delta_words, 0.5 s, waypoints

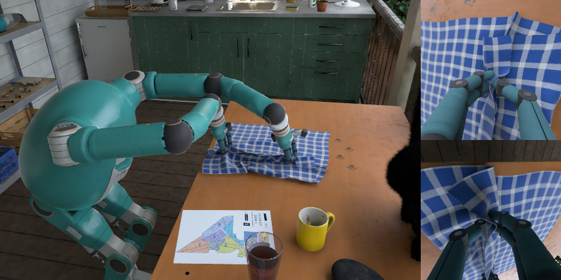R 34 741 1207, 23 94 27, 20 -31 93, 0, tips 0 -4 145, 12 3 147, -12 4 147. L 274 744 1140, 36 89 27, -18 35 -92, 0, tips 0 6 143, 12 -1 145, -12 -2 144. Camera 783, -2 50 86, 100 4 0

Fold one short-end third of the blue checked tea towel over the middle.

R right 0 tipaway 0t500530480i500475486m500475485 L right 1 down 6 away 2 tipaway 1 tipright 1 open 8t500508503i500488502m500489503
